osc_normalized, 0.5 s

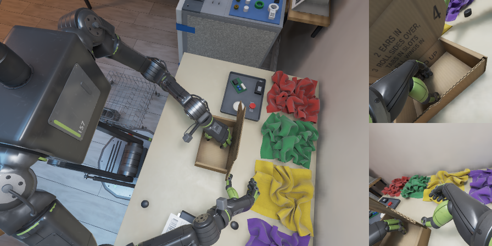R 600 -79 905, 3 85 -53, 100 -6 -3, 61, tips 14 9 124, 21 85 125, 4 86 125, -12 86 122, -27 88 109. L 501 68 819, 3 -3 -100, -96 29 -4, 51, tips 14 -14 125, 21 -80 126, 4 -80 126, -12 -80 122, -27 -82 109. Base. Camera 423 -176 1615, -8 36 -93, 98 18 -1

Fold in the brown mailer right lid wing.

[-0.208, 0.085, 0.001, 0.000, 0.000, 0.000, -0.33, 0.004, -0.013, 0.006, 0.000, 0.000, 0.000, 0.000, 0.000, 0.000, 0.000, 0.000, 0.000, 0.000, 0.000, 0.000, 0.002, -0.003, -0.003, 0.000, 0.000, 0.000, -0.04, 0.000, 0.000, 0.000, 0.000, 0.000, 0.000, 0.000, 0.000, 0.000, 0.000, 0.000, 0.000, 0.000, 0.000, 0.000, 0.000, 0.000, 0.000]
